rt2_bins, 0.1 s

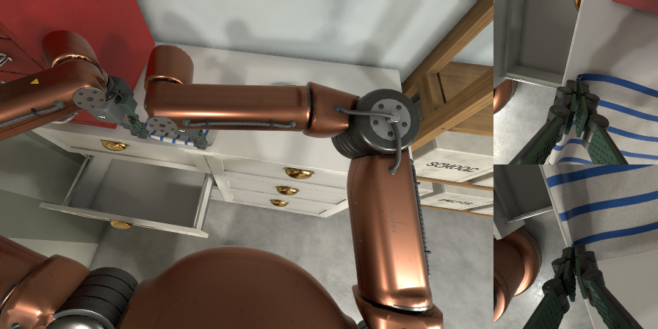R 557 190 38, 3 0 -100, 100 -2 3, 2. L 563 378 39, 3 0 -100, 100 -2 3, 2. Camera 282 10 587, 38 6 -92, 16 -99 0

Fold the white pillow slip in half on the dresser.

0 129 127 136 133 131 127 247 130 128 136 129 134 128 255
